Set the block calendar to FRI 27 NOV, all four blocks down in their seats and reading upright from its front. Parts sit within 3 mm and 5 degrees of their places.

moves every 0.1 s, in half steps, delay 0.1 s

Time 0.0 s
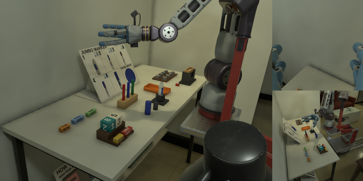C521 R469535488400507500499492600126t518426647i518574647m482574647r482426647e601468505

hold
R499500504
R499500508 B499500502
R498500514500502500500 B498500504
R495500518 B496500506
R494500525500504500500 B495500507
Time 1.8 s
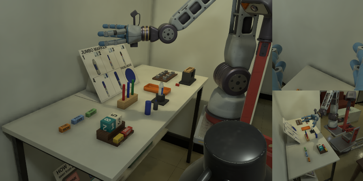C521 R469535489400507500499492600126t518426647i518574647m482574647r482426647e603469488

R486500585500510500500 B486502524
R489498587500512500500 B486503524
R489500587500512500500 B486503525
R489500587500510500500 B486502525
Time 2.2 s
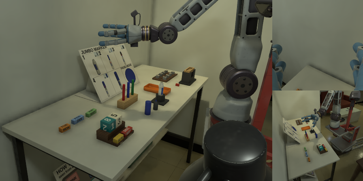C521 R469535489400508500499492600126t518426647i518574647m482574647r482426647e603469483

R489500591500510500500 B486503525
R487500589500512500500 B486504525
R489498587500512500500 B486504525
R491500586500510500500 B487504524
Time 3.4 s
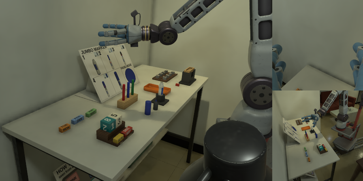C521 R469535489400508500499492600126t518426647i518574647m482574647r482426647e601471465

R495500550500506500500 B493503514
R497498546500504500500 B493502512
R496500540500504500500 B495503511
R495500532500504500500 B496503509
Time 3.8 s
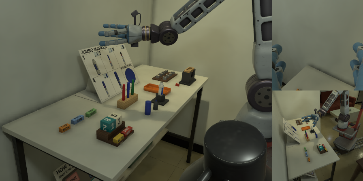C521 R469535489400507500499492600126t518426647i518574647m482574647r482426647e601471463

R497502524500504500500 B497501507
R499500518 B497501505
R499500510
R501498506 B499500501
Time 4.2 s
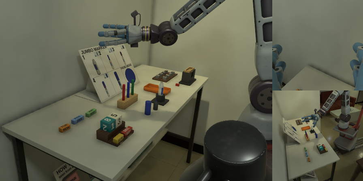C521 R469535488400507500499492600126t518426647i518574647m482574647r482426647e601472461

hold
hold
hold
hold
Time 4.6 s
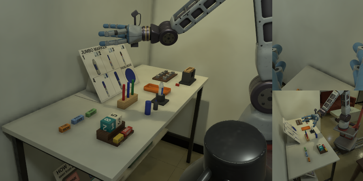C521 R469535489400507500499492600126t518426647i518574647m482574647r482426647e601472461

R498514500495504495500t500503500i500497500m500497500r500503500
R496532501490508488500t500507500i500493500m500493500r500507500
R494548501486512482500t500510500i500490500m500490500r500510500
R494558501483514477500t500510500i500490500m500490500r500510500
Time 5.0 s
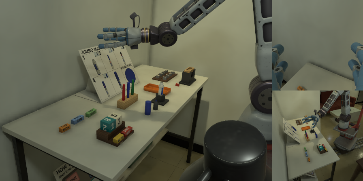C521 R469540489401512503503497600121t518431647i518568647m482568647r482432647e600472461

R494564501480516473500t500509500i500490500m500490500r500510500
R493566503478518472500t500507500i500490500m500490500r500510500
R492564501479518475500t500505500i500496500m500496500r500504500
R492566503479518475500t500505500i500496500m500496500r500504500
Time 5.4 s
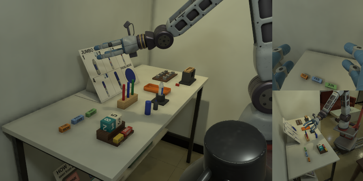C521 R467554490406531511515510598097t518443647i518556647m482556647r482444647e597473460

R492566503480516473500t500498500i500494500m500494500r500506500
R493564503480516473500t500510501i500476499m500476499r500524499
R493564503480518473500t500499500i500500499m500500499r500500499
R492564503479518475500t500502499
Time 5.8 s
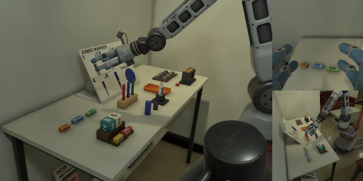C521 R466568490415551516530520593078t518449648i518543647m482543647r482457647e590475461

R492566503479516475500
R491564505479516475500i500505500m500505500r500495500
R491556505483514477500
R493550503485514480500
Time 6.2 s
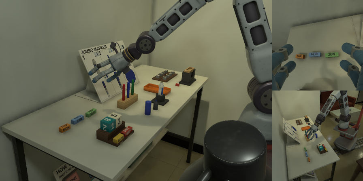C521 R464584491430569517547527584090t518448646i518553646m482553646r482447646e579480463

R493552503483514479500
R492556503483514477500
R492550503485512480500
R496536501488508486500
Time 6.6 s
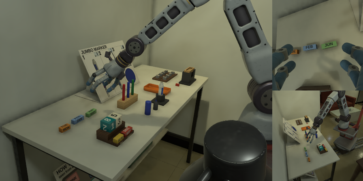C521 R463595492443581515559528576090t518448646i518553647m482553647r482447647e571485465

R498518502493504493500
hold
hold
hold
R503498496502494500500t500506500i500496500m500496500r500504500
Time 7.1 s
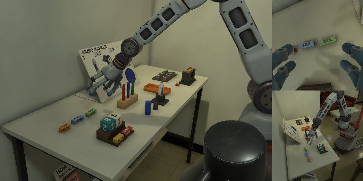C521 R463597492446583513561528574090t518448646i518553647m482553647r482447647e569486465

R505496493504488501500t500509500i500493500m500493500r500507500
R509496491504482503500t500512500i500490500m500490500r500510500
R510498489504476503500i500489500m500489500r500511500
R510500487504474503500i500489500m500489500r500512500
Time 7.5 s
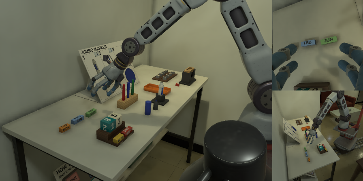C521 R464597491444582510555527579075t518456646i518547647m482547647r482453647e570485465

R510502485504474503500t500503500i500495500m500495500r500505500
R512502486505470505500t500504500i500495500m500495500r500505500
R513502484505466505500t500502500i500496500m500496500r500504500
R513502482505464505500t500510499i500484498m500484498r500516498
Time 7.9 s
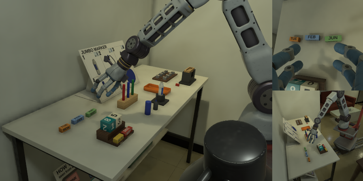C521 R466597487441581502538526589060t518462646i518538647m482538647r482462647e572484466

R513504480507462505500t500501500i500499500m500499500r500501500
R515504480507460505500
R515504480507460505500
R515506482505462505500
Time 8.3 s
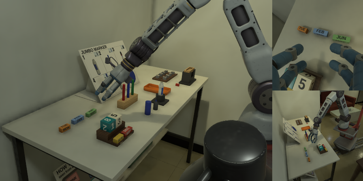C521 R469598483440579489512522597051t518466646i518532646m482532646r482468646e573484468

R513508480506462503500
R513508480506460503500
R515506480507460505500
R515506482507462505500
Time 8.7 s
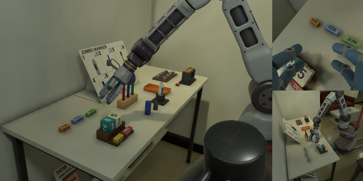C521 R472599478442578476483517597055t518464646i518535647m482535647r482465647e573484470

R515506480506462503500
R513508480506462503500
R513508480505460505500
R513510480505460505500
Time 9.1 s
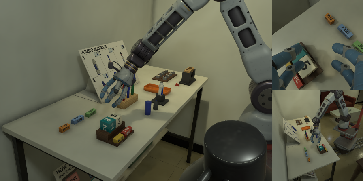C521 R476601473449578463453511588055t518464646i518535647m482535647r482465647e571486472

R513510480507462505500
R513510480507462505500
R513510480506462503500
R513512480506462503500
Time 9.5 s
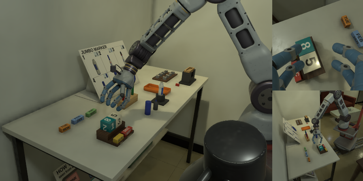C521 R479603469458578453430505571055t518464646i518535647m482535647r482465647e568488473

R513514480506462503500
R511516483506470503500
R506516489504478503500
R503510492502488502500
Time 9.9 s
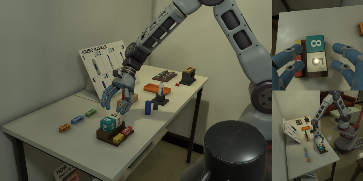C521 R482605465468579448416501554055t518464646i518535647m482535647r482465647e566490473

hold
hold
hold
R497512493
R490526484
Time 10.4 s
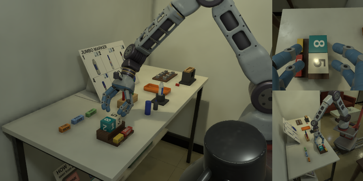C521 R482607464470579447413500549055t518464646i518535647m482535647r482465647e565490474

R487538478
R485538476
R487534478
R490524482
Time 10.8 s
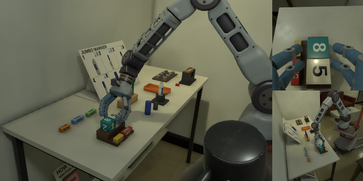C521 R479614459470579447413500549055t518464646i518535647m482535647r482465647e558495472

R496514489
hold
hold
hold
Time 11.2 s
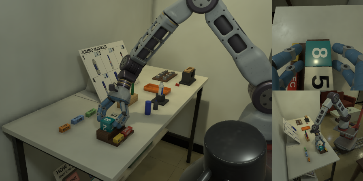C521 R478617457470579447413500549055t518464646i518535647m482535647r482465647e557496472

Rt500503500i500497500m500497500r500503500
Rt500505500i500495500m500495500r500505500
hold
Rt500505500i500495500m500495500r500505500
Rt500503499i500496499m500496499r500504499
Rt500511497i500484496m500484496r500516496
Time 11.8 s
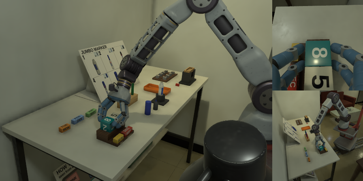C521 R478617458470579447413500549044t518470646i518530647m482530647r482470647e557496472

Rt500516495i500475492m500475492r500525492
hold
R500494500i500478493m500478493r500522493
R498482498t500513497i500480494m500480494r500520494
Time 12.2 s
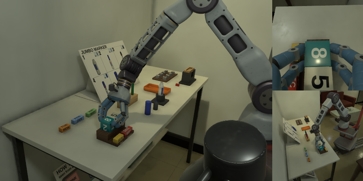C521 R478617458470579447413500549039t518472646i518528646m482528646r482473646e557496472

R495474493500502498500t500512497i500481495m500481495r500519495
R492474487499506494500t500511497i500482495m500482495r500518495
R490478484500510488500i500483495m500483495r500517495
R490484482500514484500t500510498i500484496m500484496r500516496
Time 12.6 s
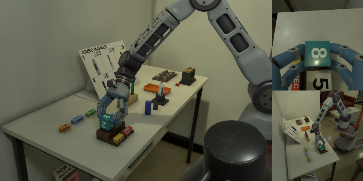C521 R477612456471580448415503552040t518472646i518528646m482528646r482472646e559494470

R490490482499518480500i500485496
R488492482500522476500m500485496r500515496
R489494480500524472500t500509497i500486496m500486496
R489496478500524470500t500509498i500487497m500487497r500514496
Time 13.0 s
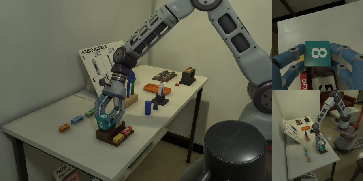C521 R475610452477584452424516563040t518472646i518528646m482528646r482472646e559493467

R488498482500526470500t500508498
R488498482500526470500
R488498482500526470500
R489500480500526470500
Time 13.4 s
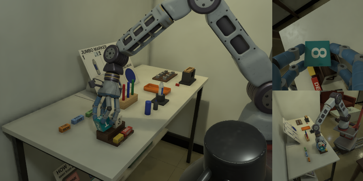C521 R473610448488589455442530576040t518472646i518528646m482528646r482472646e555496464

R488502482500526470500
R488502482500526470500
R488502482498526469500
R488502484498526469500
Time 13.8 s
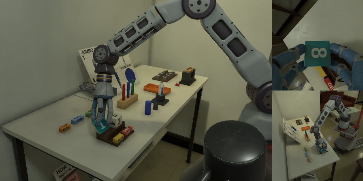C521 R471610444501590457469542586040t518472646i518528646m482528646r482472646e549501461

R490504484500526470500
R490504482500526470500
R488504482500526470500
R488506484500526470500
